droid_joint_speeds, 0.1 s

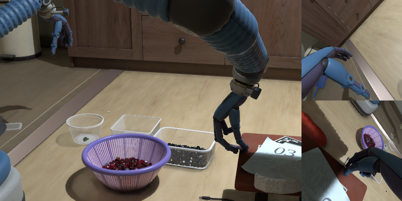R joints -19 68 24 97 88 -67 -103, 405 -774 193, 2 -35 -94, -5 93 -35, 11, tips 15 31 144, 23 57 143, 6 57 142, -9 32 71. L joints 60 0 -30 90 -4 -84 30, 874 -29 311, -1 0 -100, -100 0 1, 116, tips 15 27 139, 23 -111 142, 6 -111 142, -11 -112 137. Torso joints 3. Camera -838 -897 781, 90 27 -35, 28 -96 -2

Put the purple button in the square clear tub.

[0.17, -0.06, -0.02, -0.25, 0.48, -0.24, -0.40, 0.91, 0.000, 0.000, 0.000, 0.000, 0.000, 0.000, 0.000, 0.000, 0.000, 0.000, 0.000, 0.000, 0.00, 0.00, 0.00, 0.00, 0.00, 0.00, 0.00, 0.00, 0.000, 0.000, 0.000, 0.000, 0.000, 0.000, 0.000, 0.000, 0.000, 0.000, 0.000, 0.000, -0.001]
